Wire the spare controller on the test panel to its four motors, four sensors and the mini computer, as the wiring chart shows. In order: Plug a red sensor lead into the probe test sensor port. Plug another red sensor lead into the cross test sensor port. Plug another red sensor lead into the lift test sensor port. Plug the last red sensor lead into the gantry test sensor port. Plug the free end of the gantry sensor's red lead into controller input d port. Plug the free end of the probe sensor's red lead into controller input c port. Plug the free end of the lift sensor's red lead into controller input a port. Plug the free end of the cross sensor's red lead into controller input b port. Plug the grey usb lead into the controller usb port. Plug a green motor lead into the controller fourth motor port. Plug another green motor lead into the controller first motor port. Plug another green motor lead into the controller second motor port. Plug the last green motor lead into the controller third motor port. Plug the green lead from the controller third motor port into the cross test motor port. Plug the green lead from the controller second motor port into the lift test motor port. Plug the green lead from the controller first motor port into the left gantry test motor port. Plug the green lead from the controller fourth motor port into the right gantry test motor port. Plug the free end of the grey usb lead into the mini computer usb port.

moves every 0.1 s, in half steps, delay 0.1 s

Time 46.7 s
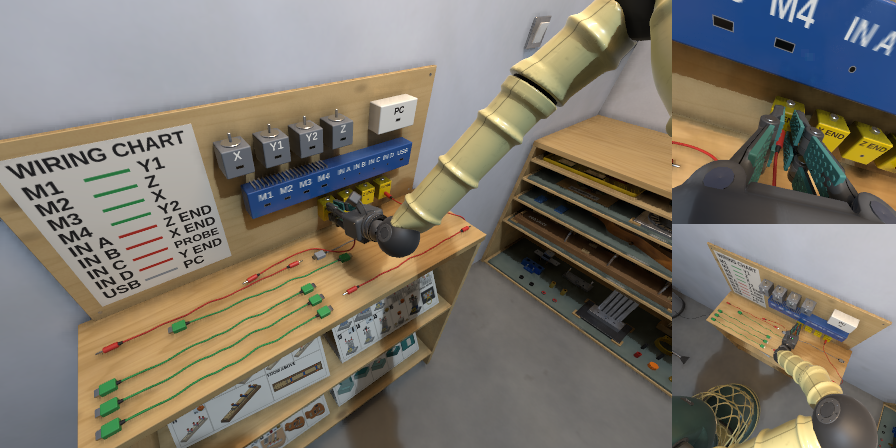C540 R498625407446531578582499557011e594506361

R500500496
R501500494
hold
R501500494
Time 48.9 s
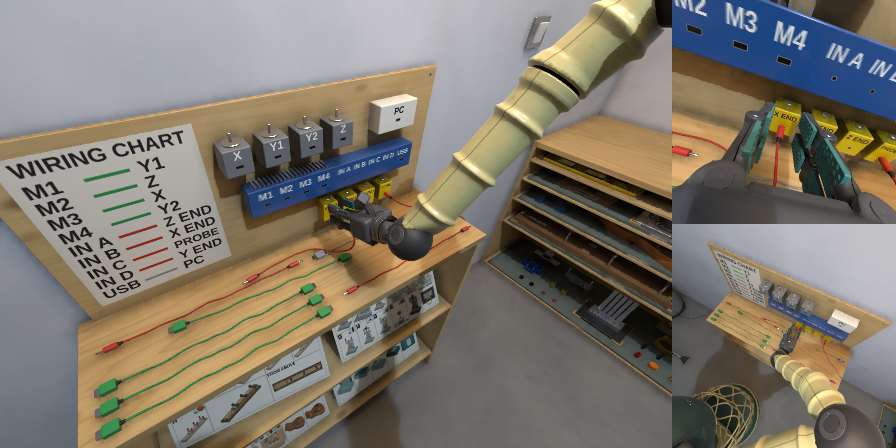C540 R502621401445531578582499558034e598502359

hold
R506498490494498494503
R513496482487494487503
R517492475481490482496e515444463
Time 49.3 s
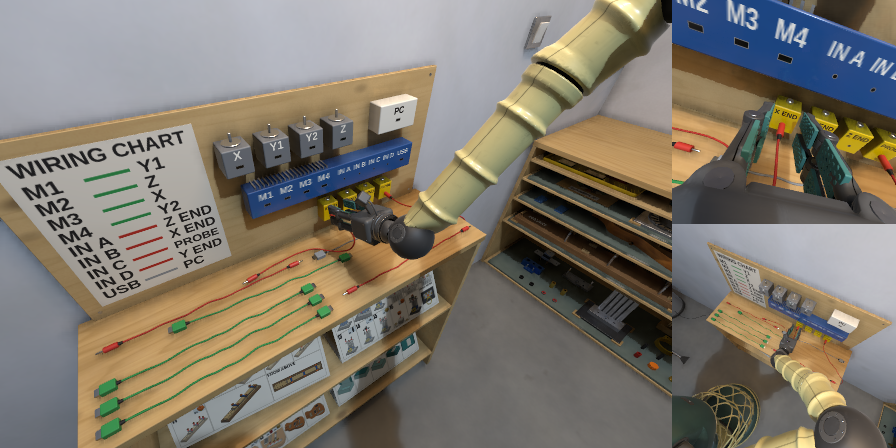C540 R504620398445539574580498560034e600498356

R519492472477490480500e508434451
R520496470474488478500e499430446
R518500469473488475500e490432446
R517498471475488476500e479434446
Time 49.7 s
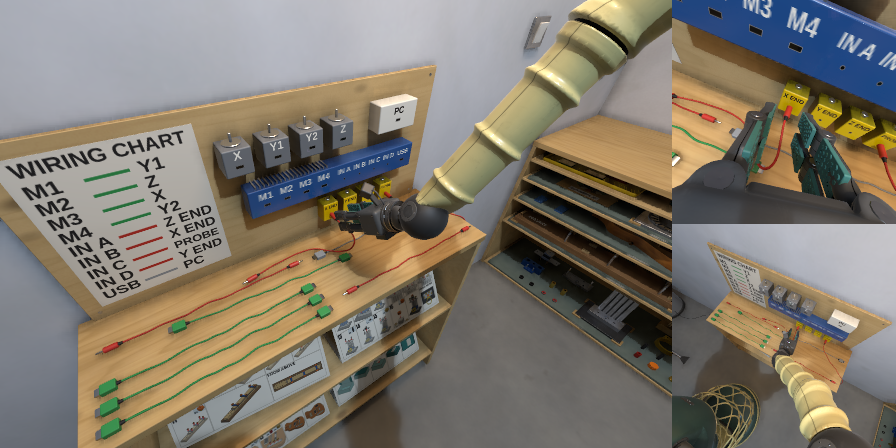C540 R507620392447558561574498567032e601484346

R516498472475488476500e466436443
R514498476473488475500
R516500477475488476500
R515500479480484479500
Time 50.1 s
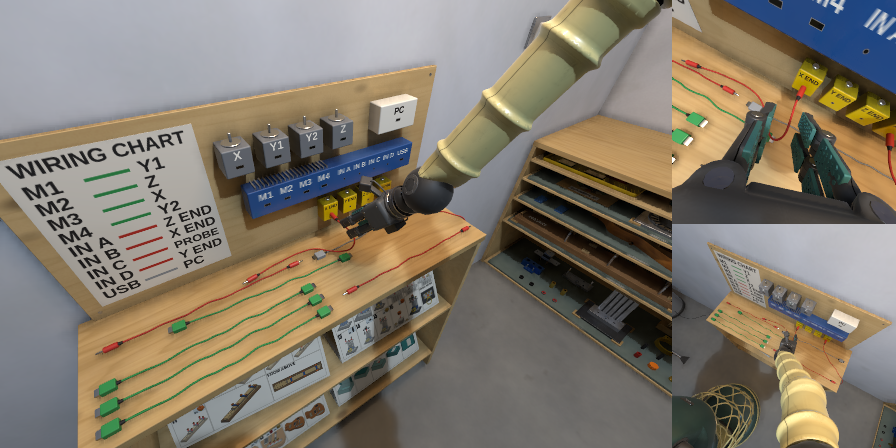C540 R511620386454579542566499575032e593472335

R512502479486478485500
R511506478493470489500
R508508479497466494500
R505512480498464496500
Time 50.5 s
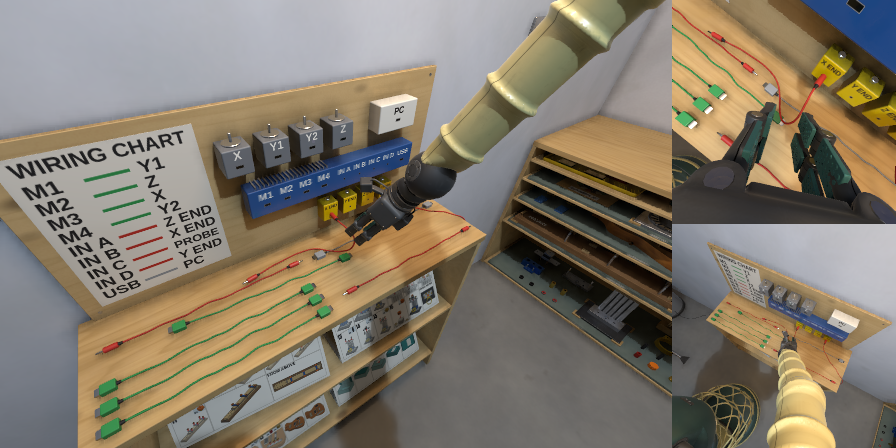C540 R513621382453583529551499586032e597471334

R502514480498464496500
R502516480498464496500
R503518479498464496500
R503518479499464495500
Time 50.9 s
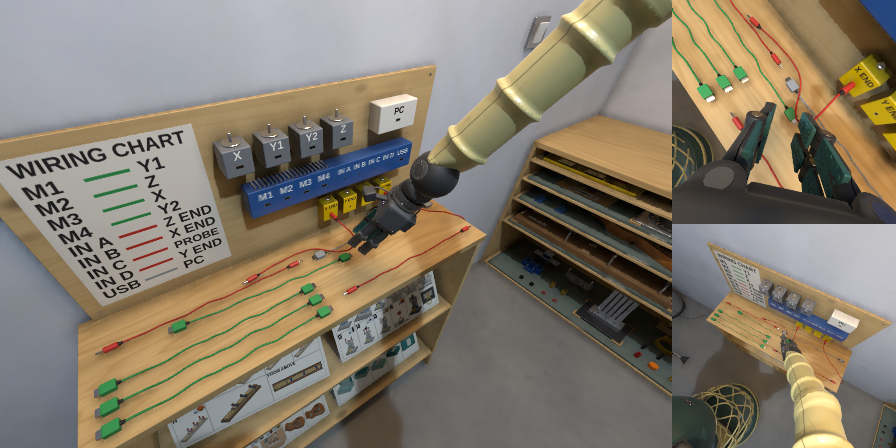C540 R514625377450586512522499598032e606477339

R501516482498464496500
R497514482496468502500
R500512481495470509500
R500512481494474518500
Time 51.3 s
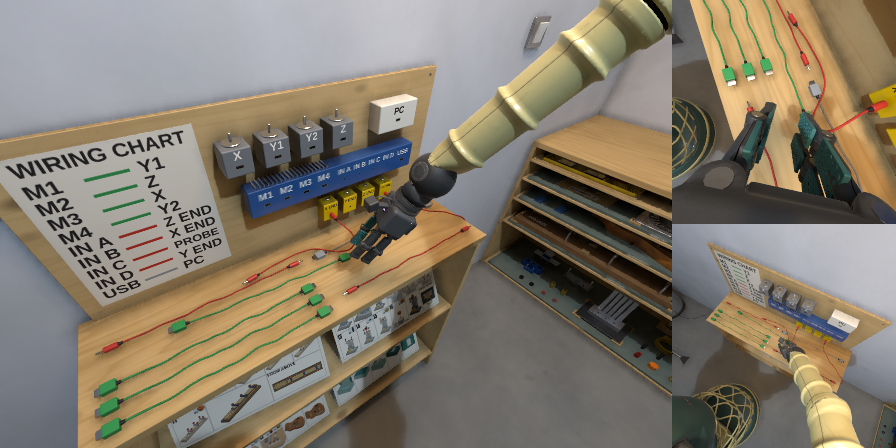C540 R514628373447585499500501600032e616486345

R499512483492476525500
R498512485490478529500
R498512485492478530500
R494512483493478528500
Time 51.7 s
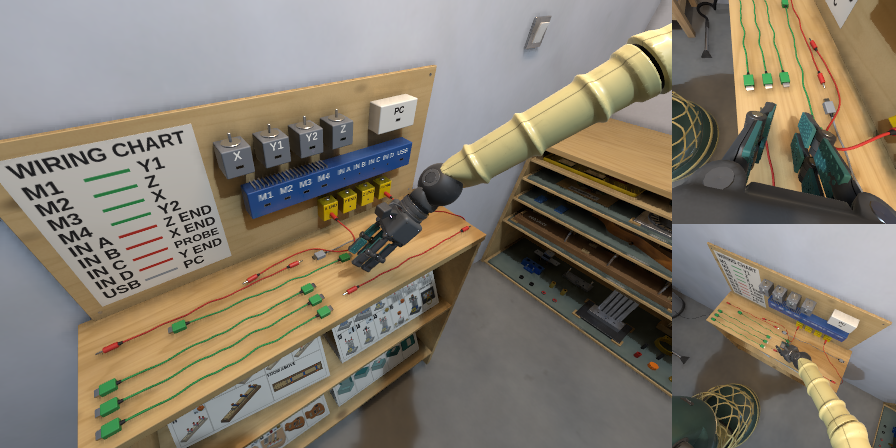C540 R513631369431571482479504598032e641512354

R494510483491480527500
R496510484490478529500
R498510485492478530500
R497510486492480530500e534600509
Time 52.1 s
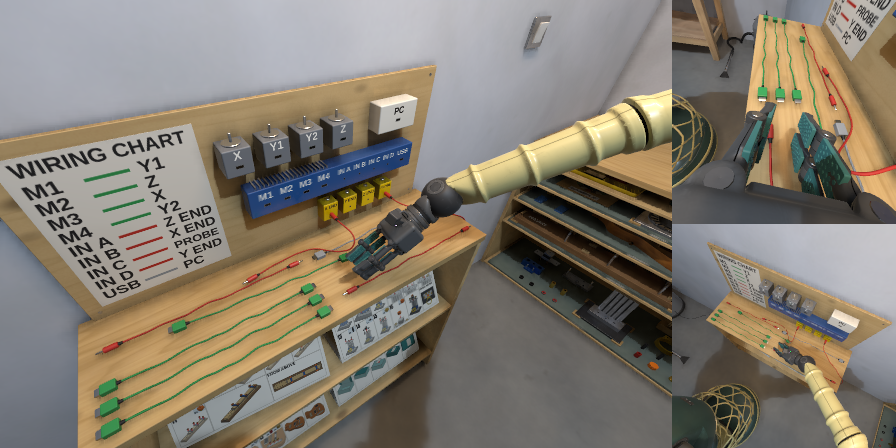C540 R512633366423554467463504593032e655538357

R493510484492478530500e513578510
R491508483490478529500
R492508486491480527500
R493506491493484524500
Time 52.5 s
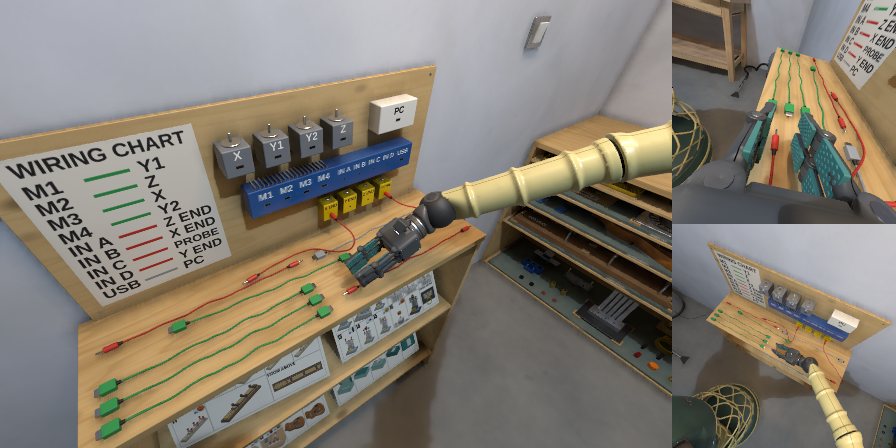C540 R511635363420538453449501586032e657553359

R495506492494490518500
R496502495497494510500
hold
hold
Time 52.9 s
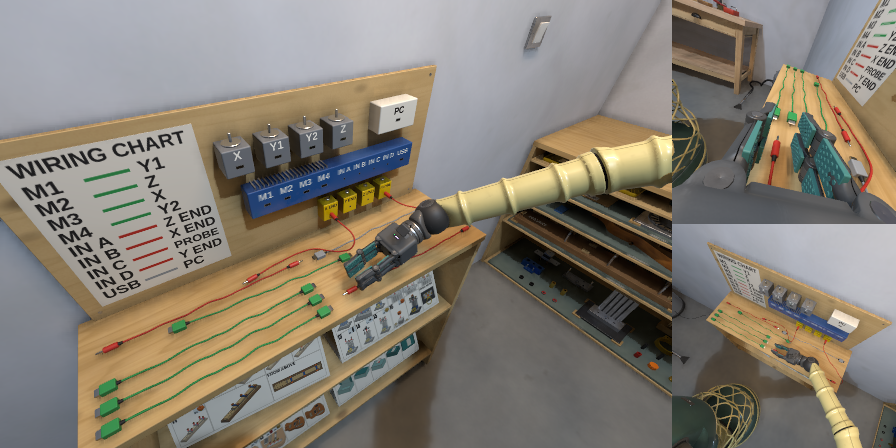C540 R511636363420530448445498583032e655558360

hold
hold
hold
R497500498
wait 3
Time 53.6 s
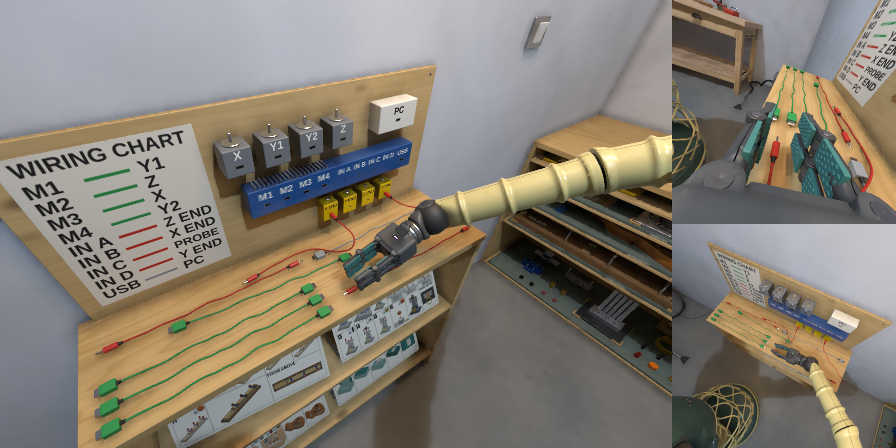C540 R510636362420530448445498583032e655558361

R501506498501500498494
R501512498
R500516500498502499500
R502518501
R500520500
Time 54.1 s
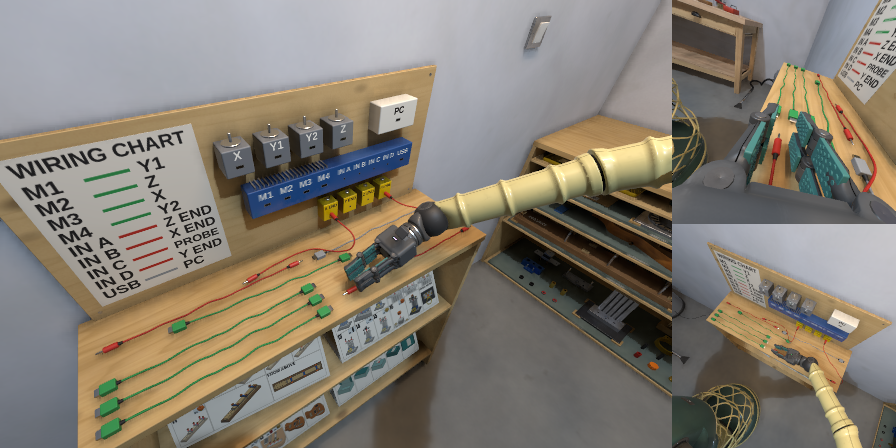C540 R511639363420530448445499584026e655559361

R498520499
R498516499
R501510498
hold
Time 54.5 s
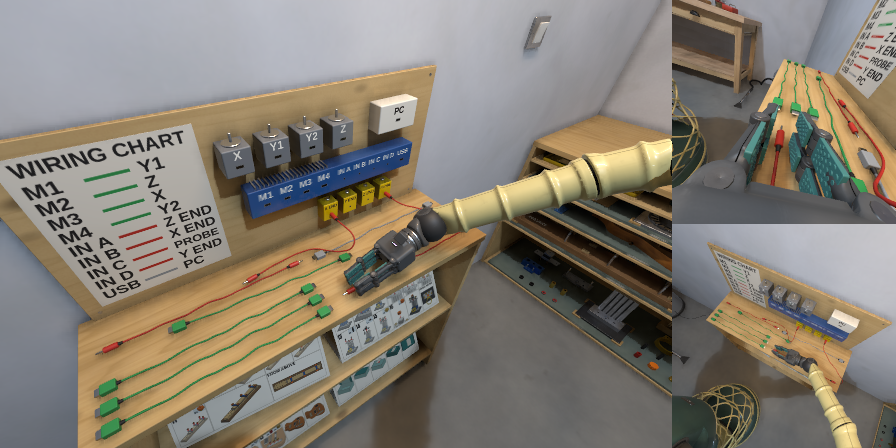C540 R511643363420530448445499584026e653561362

R498500499
hold
hold
R500500500500500500474
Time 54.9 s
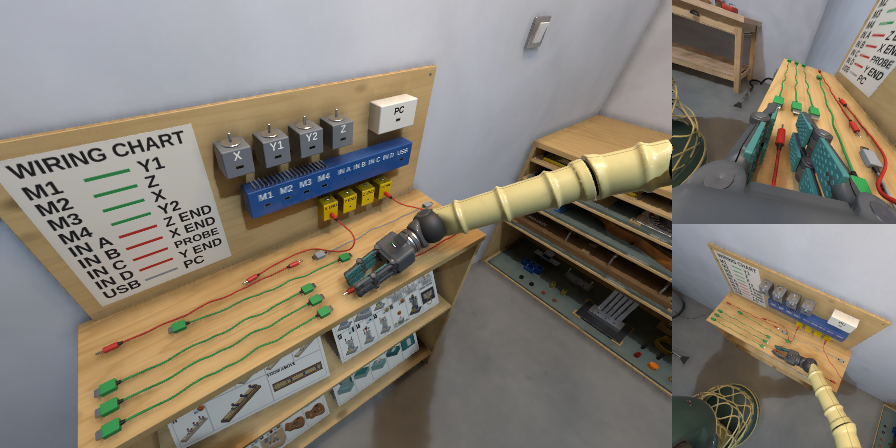C540 R511643363420530448446499584026e653561362

hold
hold
hold
hold
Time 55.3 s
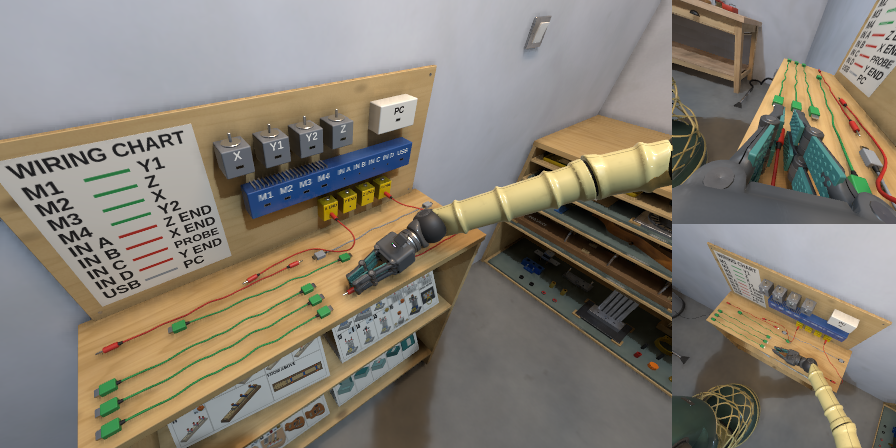C540 R511643363420530448445499584011e653561362

hold
R497474498500502500500
R493450500500504500500
R490436501502510501500
R485434505502518501500
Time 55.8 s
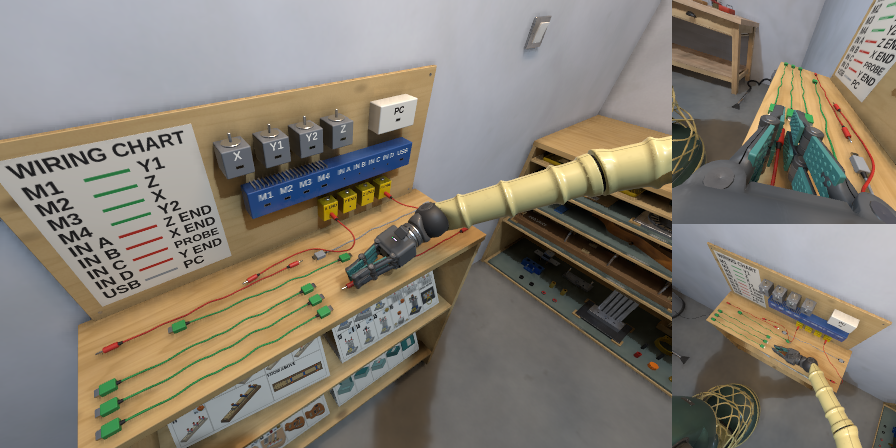C540 R509632363417530453451499587011e656557360

R482434515500526500500e537488478
R481438524500530500500
R479444527500532500500
R476450528500534500500
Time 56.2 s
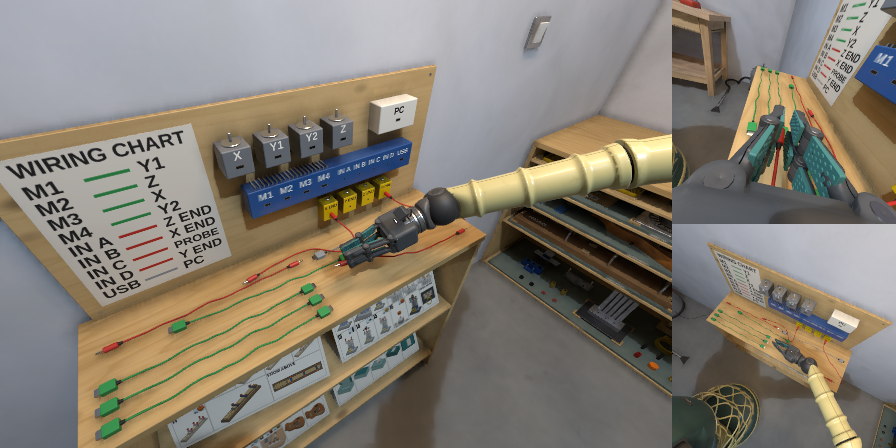C540 R505619369409530473471499596011e663554355

R479458524502534501500
R482468522502534501500
R489480522500534500500
R498490520499532502500
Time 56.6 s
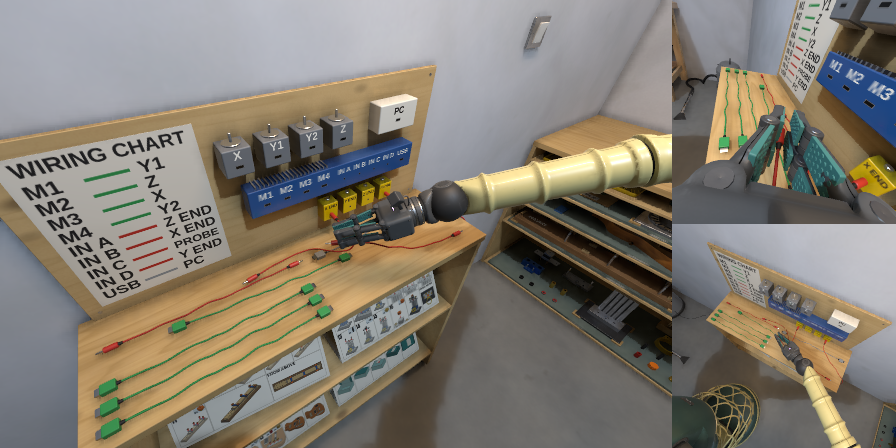C540 R502613374405530497496499600011e666553353

R505494519499534502500
R513494522500534500500
R518494525502534501500
R521494527502534501500
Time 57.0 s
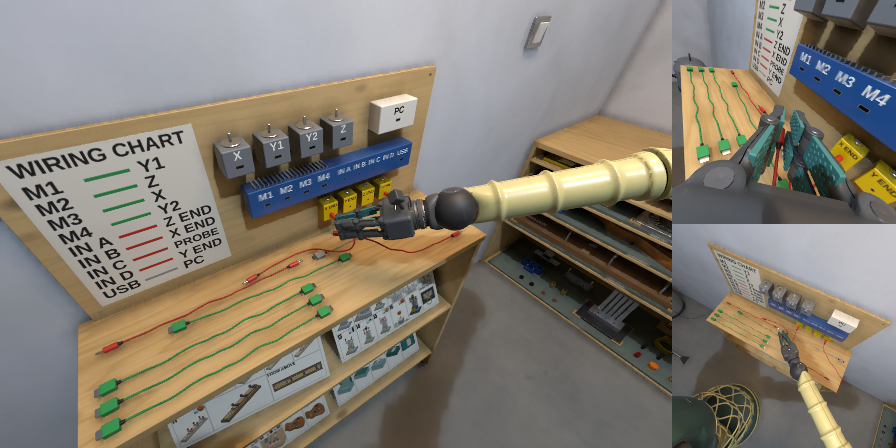C540 R504612378406530518518499598011e672562349

R527494530500534500500
R528496531500532500500
R529498533500532500500
R532498533500534500500
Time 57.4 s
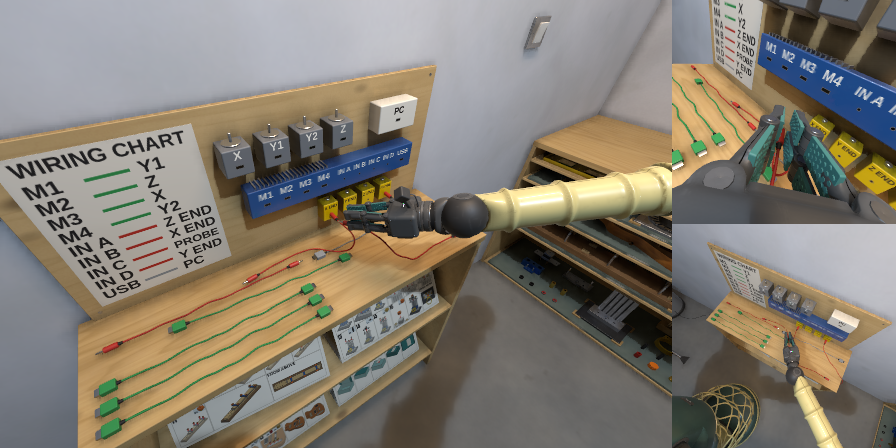C540 R510612385413530540542499591011e676567346

R539502537500534500500
R544506540500534500500
R550516546501534498500
R557526550501534498500
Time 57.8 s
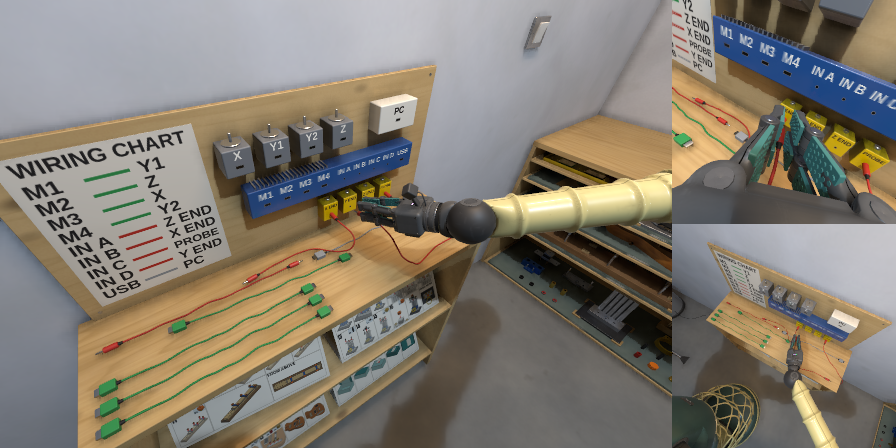C540 R520613394427530561563499577011e679569344

R557532553500534500500
R550536553500532500500
R530538560500526500500
R511538564499520497500
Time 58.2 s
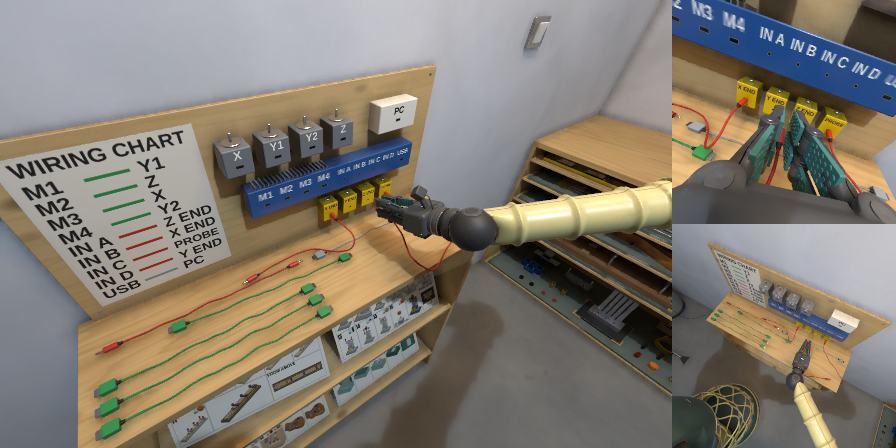C540 R531622408443530577580499560011e679570344

R497534556499514497500
R491522543500510500500
R491510523
hold
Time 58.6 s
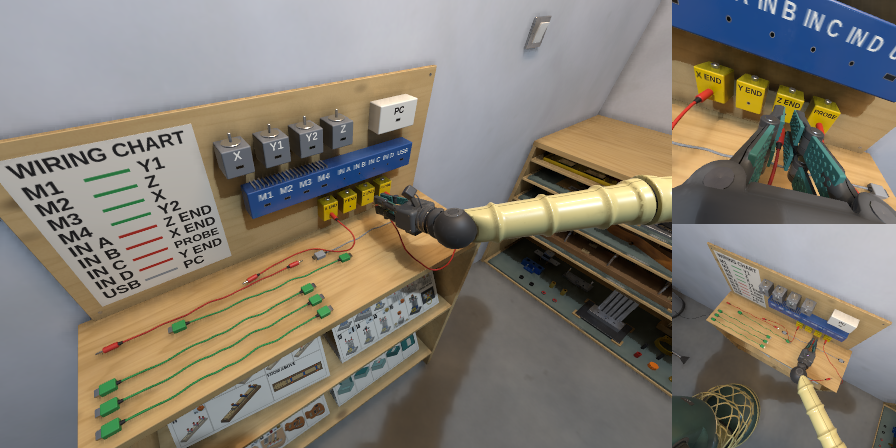C540 R530626416448530580584499555011e673571349

hold
hold
R495498504
R492498509
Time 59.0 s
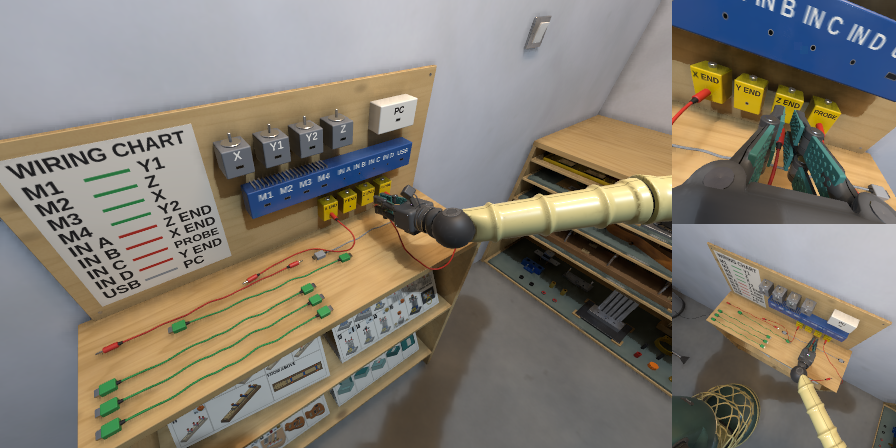C540 R530626417448530580584499555011e672571349

R490496513
R489496514500502500500
R490498513
R492498509
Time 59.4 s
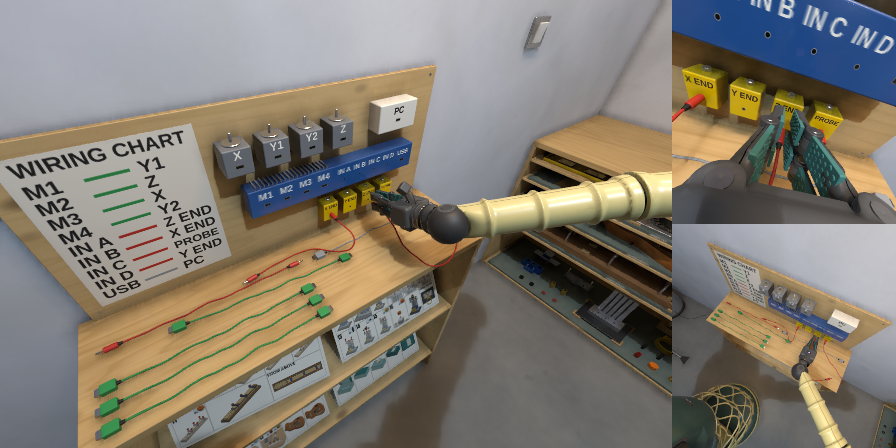C540 R528625420449530580584499554011e670571351

hold
hold
hold
R497500501
R498502503
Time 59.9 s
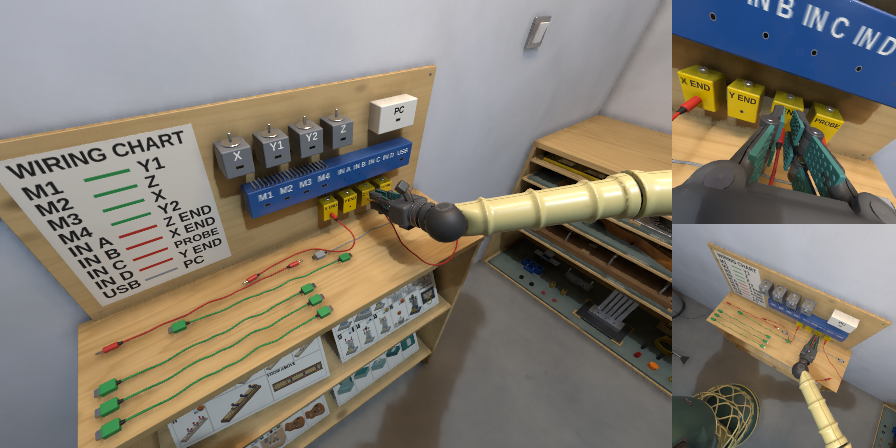C540 R527625420449530580584499554011e669570352

R497500505
R495498504
R495498504
R496500502
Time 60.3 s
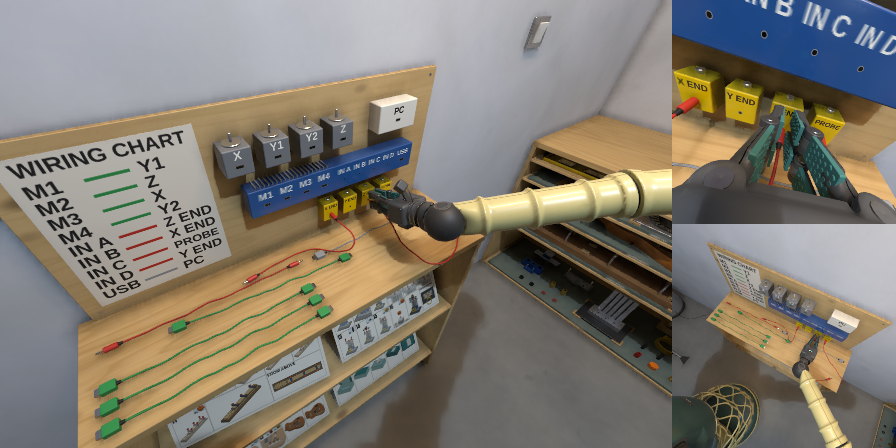C540 R527625421449530580584499554011e669570352

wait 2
R496500502
R495500504
R493500508
R493500508
